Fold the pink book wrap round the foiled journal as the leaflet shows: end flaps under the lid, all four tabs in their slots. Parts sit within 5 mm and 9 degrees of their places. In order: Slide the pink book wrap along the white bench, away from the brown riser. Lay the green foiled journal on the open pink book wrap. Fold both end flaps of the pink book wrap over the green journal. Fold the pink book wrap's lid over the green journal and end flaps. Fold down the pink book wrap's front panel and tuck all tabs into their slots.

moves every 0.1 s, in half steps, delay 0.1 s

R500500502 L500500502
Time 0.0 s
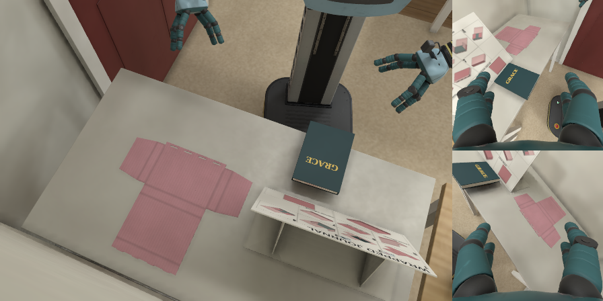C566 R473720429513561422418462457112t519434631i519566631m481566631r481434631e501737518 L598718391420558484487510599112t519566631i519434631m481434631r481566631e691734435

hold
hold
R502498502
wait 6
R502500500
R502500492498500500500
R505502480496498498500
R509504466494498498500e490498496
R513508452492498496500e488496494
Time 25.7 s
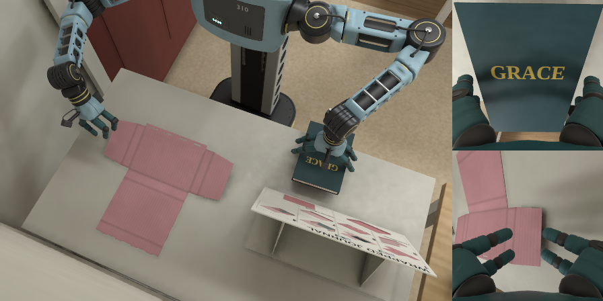C566 R399772386530587461422546543039t519473612i519527612m481528612r481473612e385732484 L565777366500600500406500535112t519588618i519413618m481413618r481587618e620710418

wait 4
L500498502
hold
hold
Lt500496502i500505502m500506503r500494503
hold
L502498502t500495503i500505503m500506503r500494503
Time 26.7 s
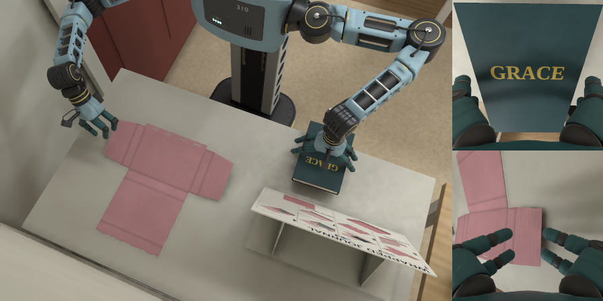C566 R399772386530587461422546543039t519473612i519527612m481528612r481473612e385732484 L565777366500600500406500535112t519587619i519414619m481416620r481585619e620710418

Lt500495503i500505504m500506504r500495504
Lt500495503i500506504m500506504r500494504
L500498502t500496503i500504503
Lt500496502i500507504m500499499r500499500
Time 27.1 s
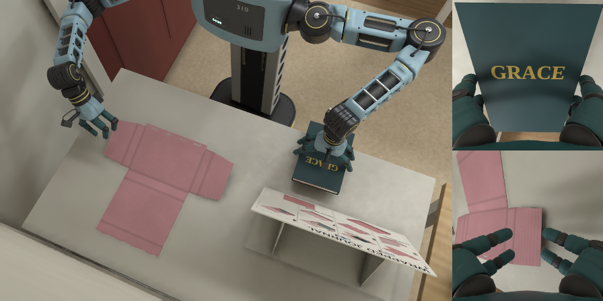C566 R399772386530587461422546543039t519473612i519527612m481528612r481473612e385732484 L565776367500600500406500535112t519581622i519421623m481421623r481580623e620710418

Lt500498501i500502501m500501500r500498501
Lt500488505i500520508m500519508r500480508
Lt500475509i500541511m500541512r500459512
Lt500464510i500558509m500556509r500443509
L500502502i500557508m500556508
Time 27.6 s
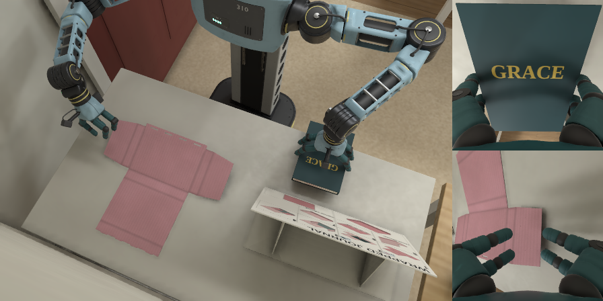C566 R399772386530587461422546543039t519473612i519527612m481528612r481473612e385732484 L565776367500600500406500535112t519577624i519423624m481423624r481577624e620710418

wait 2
L500500502
L500494502
L500486502
L496472502
R500498502 L474456503500494500500
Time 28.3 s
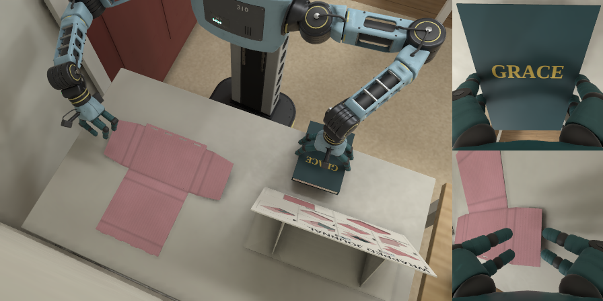C566 R399772386530587461422546543039t519473612i519527612m481528612r481473612e385732484 L565775366500600500406500535112t519576624i519424625m481424624r481576624e620710418

L446444505500486500500
L416446504500474500500
L396458505500464500500
L384472505500458500500
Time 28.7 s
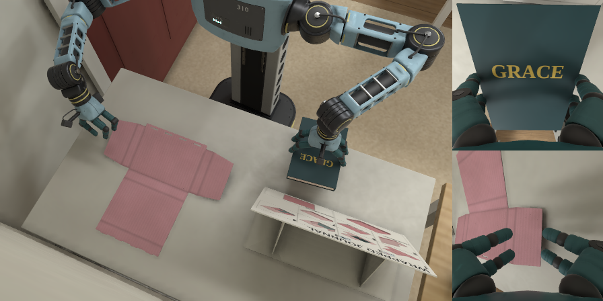C566 R399772386530587461422546543039t519473612i519527612m481528612r481473612e385732484 L555767367500600500403500525112t519576624i519424625m481424624r481576624e616714408

L380478505500456502500
L380484505498456502500e419538404
L380488507498454502500e410532410
L380490507500454500500e402530417
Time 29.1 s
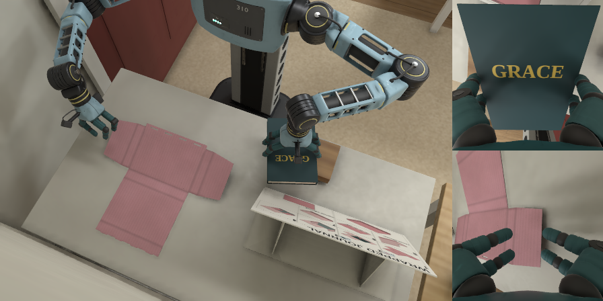C566 R399772386530587461422546543039t519473612i519527612m481528612r481473612e385732484 L536764367500600500400500501112t519576624i519424625m481424625r481576625e607720395

L378492507500454502500e392526425
L378494507500456502500e388520435
L380494507498456502500
L380496507498456502500
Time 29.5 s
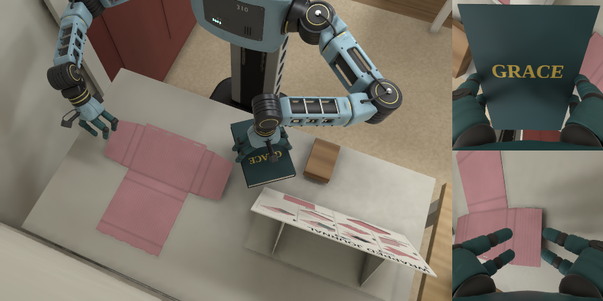C566 R399772386530587461422546543039t519473612i519527612m481528612r481473612e385732484 L512763368501600501405501470112t519576624i519424625m481424625r481576625e583725379

L380496507498456502500e385490463
L380498507500454502500e387486473
L382498505498454502500e388488483
L382500505498454502500e386496493
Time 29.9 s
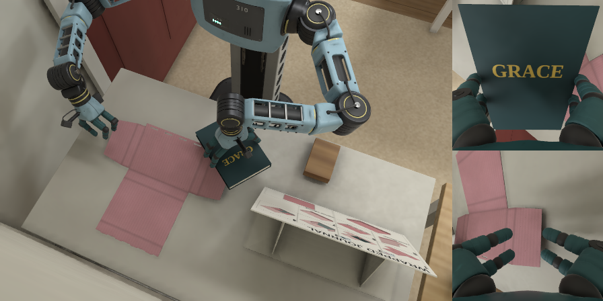C566 R399772386530587461422546543039t519473612i519527612m481528612r481473612e385732484 L491763369501600501417501444112t519576624i519424625m481425625r481576625e562724373

L382502505498456502500e386496501
L380504505498456502500e382492509
L382504503498454502500
L382506503498454502500
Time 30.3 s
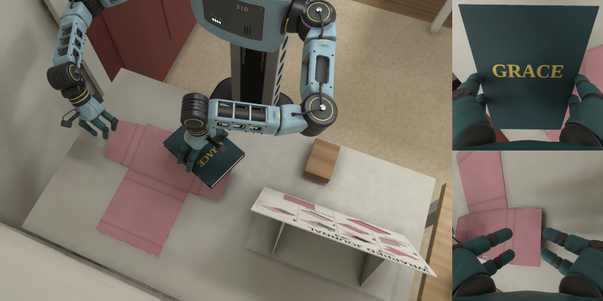C566 R399772386530587461422546543039t519473612i519527612m481528612r481473612e385732484 L469764369501600501436501424112t519576624i519425625m481425625r481576625e541722374

L386510505498456502500
L398516505498466504500
L416518502498476504500
L450514501498486504500
